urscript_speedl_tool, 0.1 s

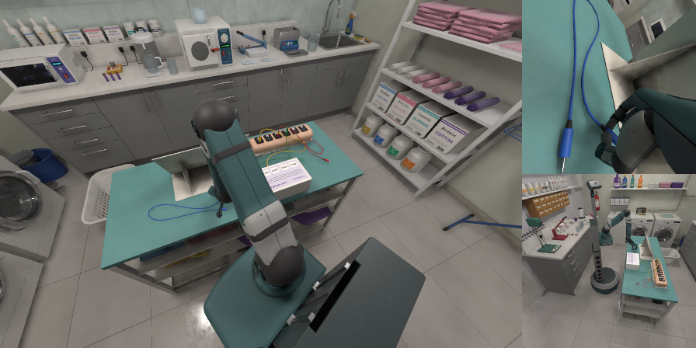R -195 798 507, 19 94 29, -84 0 54, 1, tips 18 34 106, 18 56 108, 6 45 63. Base. Head -44 50. Camera 815, 0 77 64, 100 0 0

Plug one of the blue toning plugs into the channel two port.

speedl(in_tool([0.000, 0.003, -0.011, 0.00, 0.00, 0.00]), a=5)
rq_move(255)
set_thumb([0.000, 0.000, 0.000])
set_index([0.000, 0.000, 0.000])
set_middle([0.000, 0.000, 0.000])
set_base([0.000, 0.000, 0.00])
set_head([0.00, 0.00])
